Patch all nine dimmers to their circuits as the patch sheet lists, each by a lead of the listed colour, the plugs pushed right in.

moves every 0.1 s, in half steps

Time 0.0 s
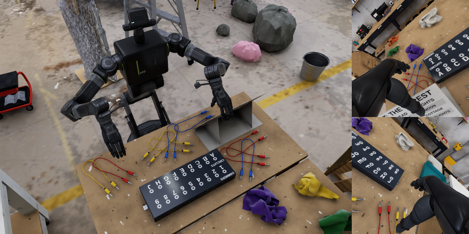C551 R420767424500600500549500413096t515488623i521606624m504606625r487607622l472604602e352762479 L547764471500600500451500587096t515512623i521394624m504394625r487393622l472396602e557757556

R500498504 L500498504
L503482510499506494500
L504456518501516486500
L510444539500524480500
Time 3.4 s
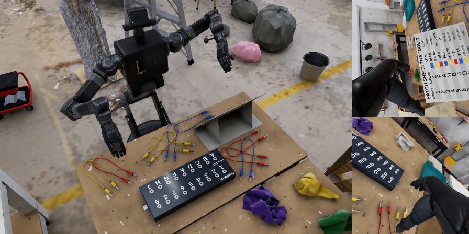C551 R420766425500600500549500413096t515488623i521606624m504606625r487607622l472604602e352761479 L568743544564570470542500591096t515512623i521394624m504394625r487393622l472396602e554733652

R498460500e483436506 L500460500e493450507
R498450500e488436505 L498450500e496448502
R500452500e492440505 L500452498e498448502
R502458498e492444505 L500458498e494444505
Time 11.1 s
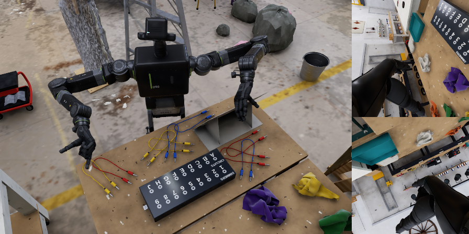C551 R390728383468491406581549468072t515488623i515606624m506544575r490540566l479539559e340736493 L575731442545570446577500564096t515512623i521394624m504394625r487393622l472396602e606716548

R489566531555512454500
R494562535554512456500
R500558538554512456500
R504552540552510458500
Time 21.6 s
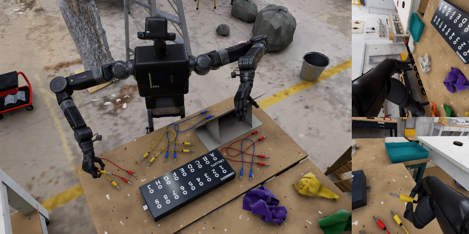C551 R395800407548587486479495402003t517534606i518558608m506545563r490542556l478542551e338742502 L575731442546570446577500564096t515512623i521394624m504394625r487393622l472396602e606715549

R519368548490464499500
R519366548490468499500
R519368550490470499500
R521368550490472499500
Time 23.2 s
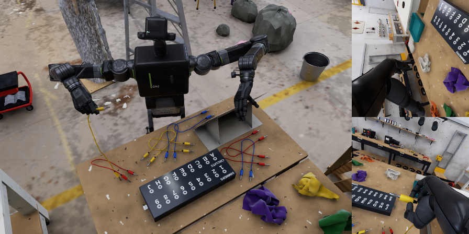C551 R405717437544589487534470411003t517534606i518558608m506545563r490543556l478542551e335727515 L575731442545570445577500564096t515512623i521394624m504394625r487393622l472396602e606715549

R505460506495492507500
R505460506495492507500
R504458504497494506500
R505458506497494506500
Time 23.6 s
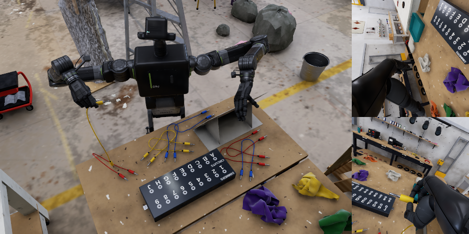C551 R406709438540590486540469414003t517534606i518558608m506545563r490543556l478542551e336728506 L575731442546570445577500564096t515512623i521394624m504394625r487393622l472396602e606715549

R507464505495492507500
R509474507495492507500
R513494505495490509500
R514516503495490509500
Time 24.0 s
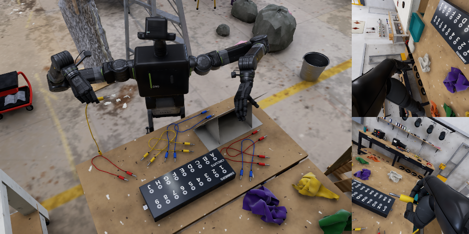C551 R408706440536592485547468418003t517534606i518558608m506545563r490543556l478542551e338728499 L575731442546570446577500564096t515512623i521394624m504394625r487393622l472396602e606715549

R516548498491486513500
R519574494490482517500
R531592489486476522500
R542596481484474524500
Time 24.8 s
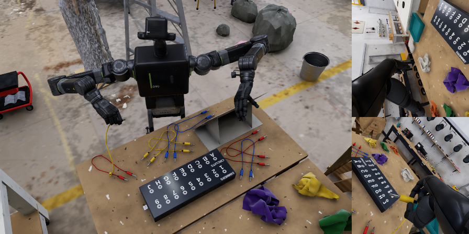C551 R424740433515596475579473445003t516534606i518558608m506545563r490543556l478542551e338734497 L575731442545570446577500564096t515512623i521394624m504394625r487393622l472396602e606715549

R565574471484470524500e530534424
R565574471484470522500e534540426
R567572471484470520500
R569570471484468520500
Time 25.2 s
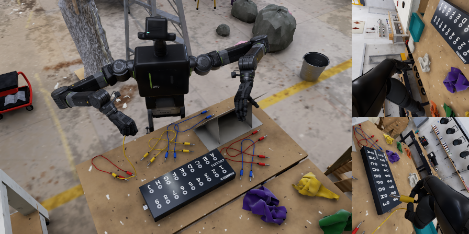C551 R437754427507594467592482466003t515534606i518558608m506545563r490543556l478542551e345741482 L575731442546570446577500564096t515512623i521394624m504394625r487393622l472396602e606715549

R573572468484468520500
R575574468484468518500
R579576466482468516500
R581578465479468514500
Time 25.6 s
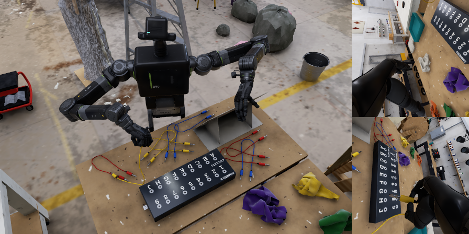C551 R453770420503590457599491489003t515534606i518558608m506545563r490543556l478542551e357750469 L575731442546570446577500564096t515512623i521394624m504394625r487393622l472396602e606715549

R585584465479466510500
R587586463477468508500
R590590460475470507500
R590592460472474503500
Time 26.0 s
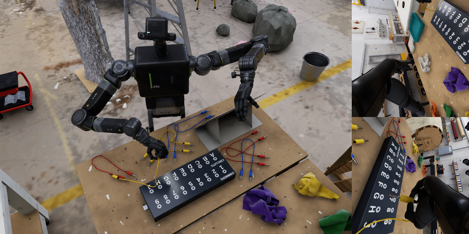C551 R471787412508583445599498512003t515534606i518558608m506545563r490543556l478542551e371761460 L575731442545571446577500564096t515512623i521394624m504394625r487393622l472396602e606715549

R589594462472478499500
R585594463472484497500
R571588468474490497500
R556578476479494496500
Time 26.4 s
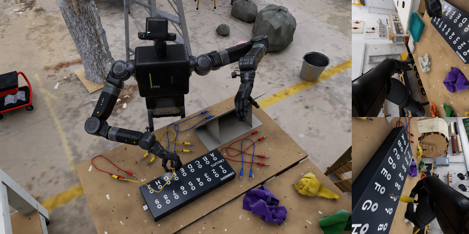C551 R488806405515572432597501523003t515534606i518558608m506545563r490543556l478542551e385773458 L575731442545571446577500564096t515512623i521394624m504394625r487393622l472396602e606715549

R533552486487498495500
R514524495494500497500
hold
R496498498
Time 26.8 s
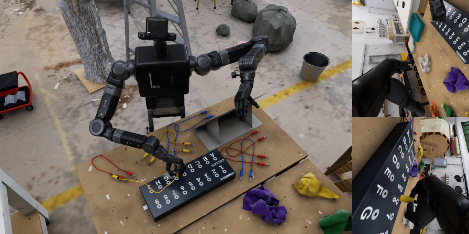C551 R491811403517569429597500523003t515534606i518558608m506545563r490543556l478542551e389777460 L575731442545571446577500564096t515512623i521394624m504394625r487393622l472396602e606715548

hold
R498500498498500496500
R498506498493500487500
R498514496488500481500
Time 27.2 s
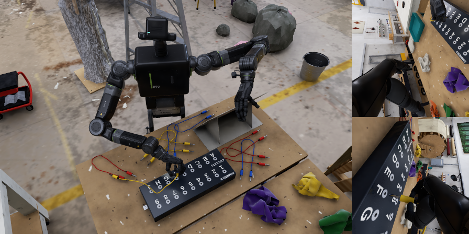C551 R492812403520565427597496523003t515534606i518558608m506545563r490543556l478542551e388779461 L575731442545571446577500564096t515512623i521394624m504394625r487393622l472396602e606715548

R496514498490500485500
R498512500
R498510500
R498510500
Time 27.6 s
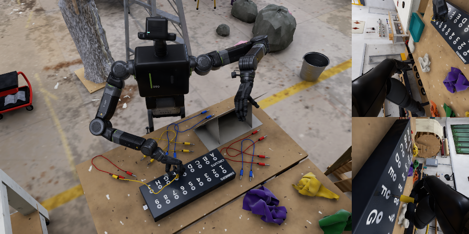C551 R492814403523562425597492524003t515534606i518558608m506545563r490543556l478542551e387782464 L575731442545571446577500564096t515512623i521394624m504394625r487393622l472396602e606715548

R498508500
R496508502
R495506509
R493502511
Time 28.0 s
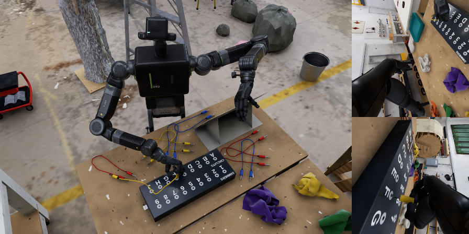C551 R491816404523562425597492524003t515534606i518558608m506545563r490543556l478542551e387783465 L575731442545571446577500564096t515512623i521394624m504394625r487393622l472396602e606715548

hold
hold
hold
hold
hold
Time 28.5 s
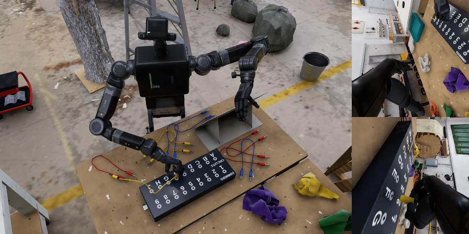C551 R491816404523562425597492524003t515534606i518558608m506545563r490543556l478542551e386783466 L575731442545571446577500564096t515512623i521394624m504394625r487393622l472396602e606715548

R496498502
hold
hold
hold
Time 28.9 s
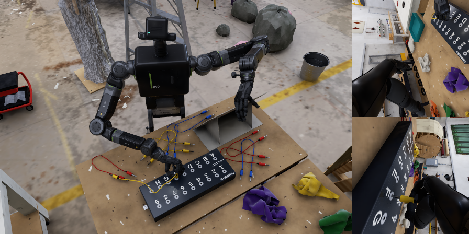C551 R491816404523562425597492524003t515534606i518558608m506545563r490543556l478542551e386783466 L575731442545571446577500564096t515512623i521394624m504394625r487393622l472396602e606715548

R495506509505500506500
R491516513507500511500
R493528511509500513500
R494538505509500513500
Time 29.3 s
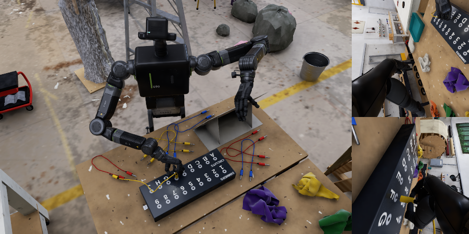C551 R490819406520566428597497523003t515534606i518558608m506545563r490543556l478542551e386783465 L575731442545571446577500564096t515512623i521394624m504394625r487393622l472396602e606715548

R494540501
R492542501505500506500t505517491i504482489
R494538501
R494524501502500504500
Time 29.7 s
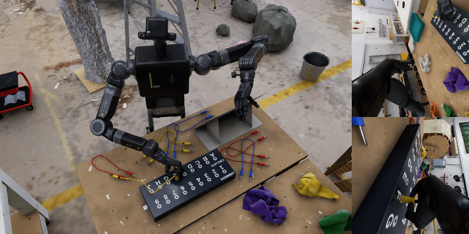C551 R490822406518568429597498523003t514534605i518559608m506545563r490543556l478542551e388783465 L575731443545570445577500564096t515512623i521394624m504394625r487393622l472396602e606715548

hold
hold
hold
R494520501
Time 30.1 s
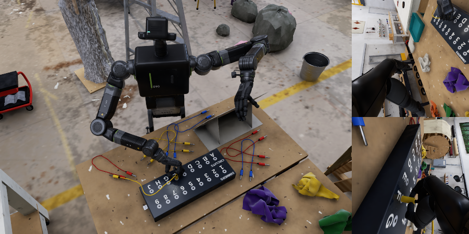C551 R490822406518568429597499524003t514534605i518559608m506545563r490543556l478542551e388783465 L575731443545570445577500564096t515512623i521394624m504394625r487393622l472396602e606715548

hold
hold
hold
R494512503
R496504502t504513494i503486491m500499502r500499501l500499501
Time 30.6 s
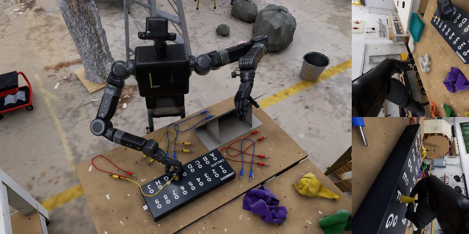C551 R490822406518568429597499524003t515534606i518559609m506545563r490543556l478542551e388783464 L575731442545570446577500564096t515512623i521394624m504394625r487393622l472396602e606715548

R496500502t503502498i501498496m500498507r500498503l501499503
R496492504t502493501i499508499m500499507r500498508l501497506
R494474521t502491502i499510500m500499508r500499506l501499505
R492450535500500500500t501491502i498510500m500500506r500499504l500499503
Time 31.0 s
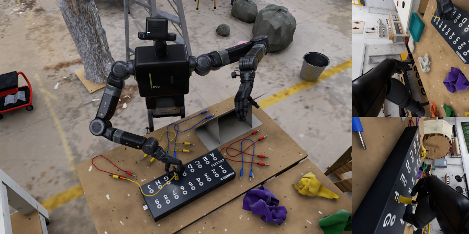C551 R489819409517569429597500524013t517527607i517567608m506543572r490541563l479539556e387782465 L575731442545571446577500564096t515512623i521394624m504394625r487393622l472396602e606715548

R490436537510500503500t500496500i499504500r500500503l500500502
R489430531523502506500
R493426525533504507500i500499500r500500502l500500502
R490424523537506508500
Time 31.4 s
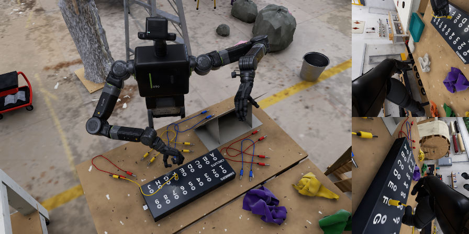C551 R487806416513580441598500522017t517525606i517569607m506543574r490540566l478539559e385776461 L575731442545571446577500564096t515512623i521394624m504394625r487393622l472396602e606715548

R485416528535510506500
R474414535531514505500l501500501
R458422543523518504500
R448436544516520502500
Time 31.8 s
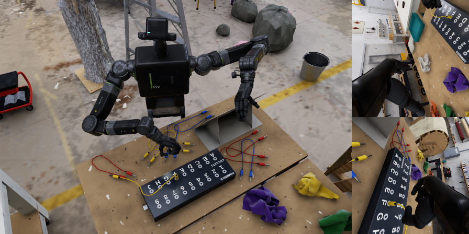C551 R481790424505590456599500511017t517525606i517569607m506543574r490540566l479539560e383768456 L575731442545571446577500564096t515512623i521394624m504394625r487393622l472396602e606715548

R463462532
R483484512
hold
hold
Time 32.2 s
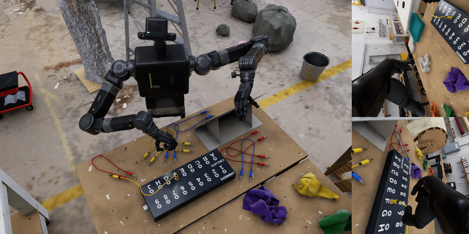C551 R478787426504591458600500508017t517525606i517569607m506543574r490540566l479539560e380766457 L575731442545571446577500564096t515512623i521394624m504394625r487393622l472396602e606715549

hold
hold
hold
B498494506
B495483516
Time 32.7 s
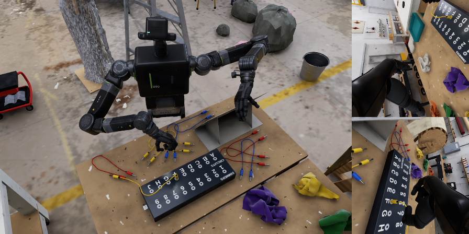C551 R478787426504591458600500508017t517525606i517569607m506543574r490540566l479539560e380766456 L575731443546571446576500565096t515512623i521394624m504394625r487393622l472396602e605715549

B491471528
B488460538
B485450547
B483443553
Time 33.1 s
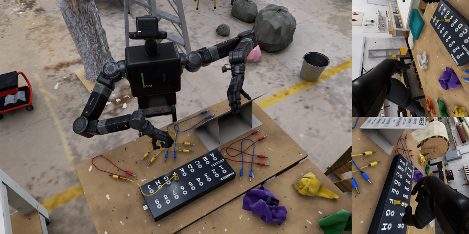C551 R472787431508591459598500519017t517525606i517569607m506543574r490540566l479539560e370766451 L567731457551571451569500572096t515512623i521394624m504394625r487393622l472396602e587716566

B482438558
B483436560
B483438558
B484442554
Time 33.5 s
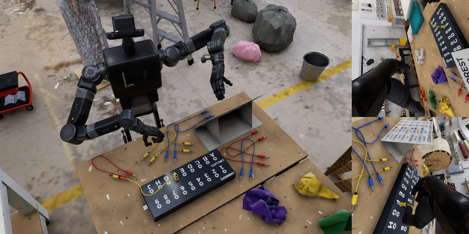C551 R461787437515591460594500535017t517525606i517569607m506543574r490540566l479539560e359766439 L550730480559570460556500583096t515512623i521394624m504394625r487393622l472396602e551715590

B485447550
B488457542
B490466533
B493478521
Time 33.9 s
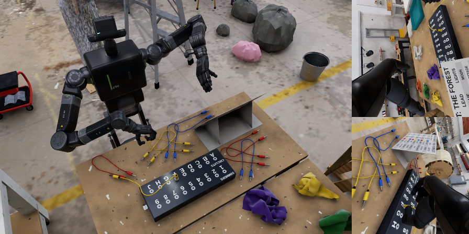C551 R453787440520591463588499547017t517525606i517569607m506543574r490540566l479539560e352766429 L535730493564570468545500589096t515512623i521394624m504394625r487393622l472396602e523715603

hold
hold
hold
hold
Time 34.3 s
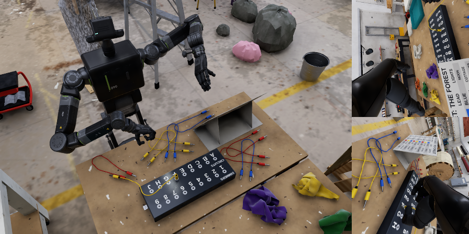C551 R453787441520591463588500548017t517525606i517569607m506543574r490540566l479539560e351766428 L535731495564571469543500590096t515512623i521394624m504394625r487393622l472396602e519715605

R494500499500502500500
hold
hold
hold
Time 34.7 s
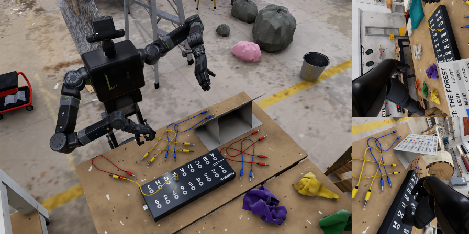C551 R452787441520591463588500547017t517525606i517569607m506543574r490540566l479539560e351766428 L534731495564570469544500590096t515512623i521394624m504394625r487393622l472396602e519715605

R502498500
hold
hold
hold
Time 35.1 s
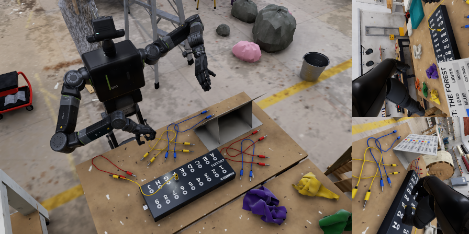C551 R453787441520591463588500547017t517525606i517569607m506543574r490540566l479539560e351766428 L535731495564571469544500590096t515512623i521394624m504394625r487393622l472396602e519715605

Li499500500m500505500r500501500
Li497500500m500529496r500518501l500505503
Li496500500m501553477r501548490l503533506
Li495500500m502552460r502562461l507560489
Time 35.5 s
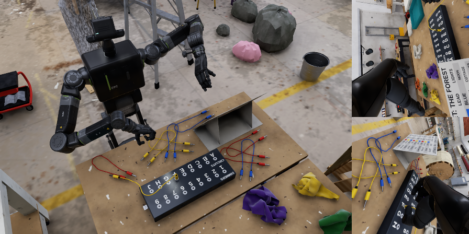C551 R453787441520591463588500547017t517525606i517569607m506543574r490540566l479539560e351766428 L535731495564571469544500590086t515512623i518394624m504426619r488417621l473407607e519715605

Lm502530456r502542450l507556460
Lr501516459l502528455
Lm500501489l500503472
Lm500500497l501499492
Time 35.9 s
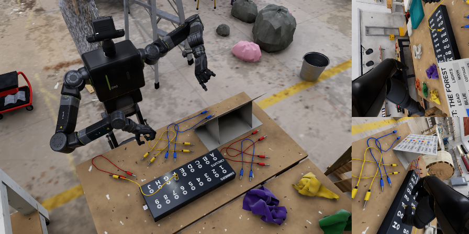C551 R453787441520591463588500547017t517525606i517569607m506543574r490540566l479539560e351766428 L535731495564571469544500590072t515512623i515395624m506456575r489460569l478461564e519715605

Lr501500498l501500498
R493496495 L491502495502500502500t500497501i500509502r501500498l501500497
R474488483500504500500 L472518483507500513500t500491502i500514502l500500497
R452478469500506500500 L448534469510500523500t500489501i500516497
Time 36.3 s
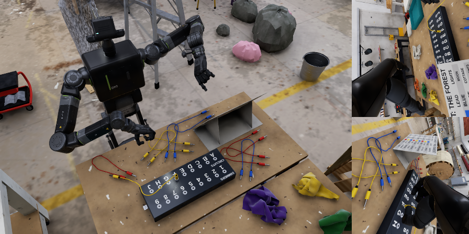C551 R451786440520591463588500547017t517525606i517569607m506543574r490540566l479539560e349765428 L533732494561573470544500590064t515509624i515403626m506456575r490460566l479461560e521717602

R435470457500508500500 L429546459515500531500t500488500i500512492
R426466449500508500500 L423552456518500534500t500491497i500511485e572620368
R422464446500510500500 L419556452518500536500t500491492i501510486
R422462446500510500500 L417556453518500534500t500488484i501510491
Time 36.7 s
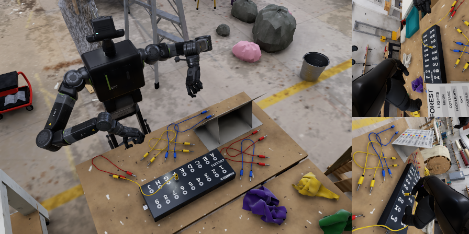C551 R437780430518590461591500541017t517525606i517569607m506543574r490540566l479539560e335759429 L518743486542588479544500590040t516494622i515421611m506456574r490460566l479461560e534737579

R418462446500510500500 L413560453518500532500t500490485i501510497
R418460446500510500500 L413560455518498532500t501489490i501506499
R418462448502510500500 L413558453516498533500t501490496i500504500
R420462446500510500500 L413558453515500531500t500497499i501505499m500500499
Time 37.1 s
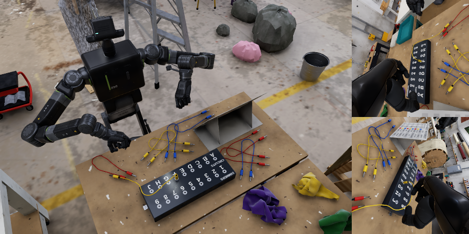C551 R421772419515591460594499535017t517525606i517569607m506543574r490540566l479539560e319752433 L499756476521597491543500590021t516480607i517430608m506456574r490460566l479461560e536749558

R420462446500510502500 L417558453513500529500t500501500i500501500m500501500
R420462448500510502500 L417560453513500529500t500499500i500499500
R420460448500512500500 L418560450511500529500t501497500
R422462448500510500500 L418560450511500527500i500501500
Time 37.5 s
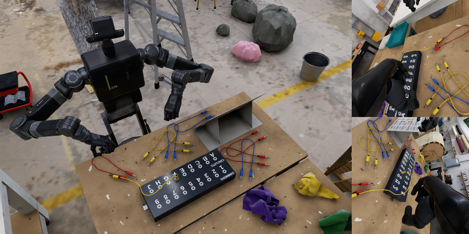C551 R405765408512591459596500528017t517525606i517569607m506543574r490540566l479539560e307745439 L482769467501600500543500590018t517477607i517431608m506457574r490460566l479461560e532760542

R422462450500510500500 L420560448511498525500t500494498i501507498m500499498r500500498l500500498
R431466455500508500500 L420560448510498523500t500499500i500499500m500499500r499500500l501500500
R457478472 L420560446510500521500
R485490490 L422558448508500519500i499496501m500500501r500500501l500500501
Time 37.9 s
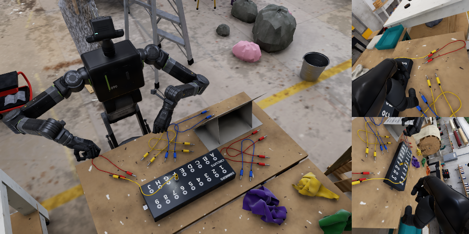C551 R391758399510591459597499523017t517525606i517569607m506543574r490540566l479539560e300740445 L465781456484598508543499590015t517475606i517432607m506456574r490460565l479461559e524770529

L424560448508498519500
L424560448506498519500
L424560448506500517500
L424560448506500515500
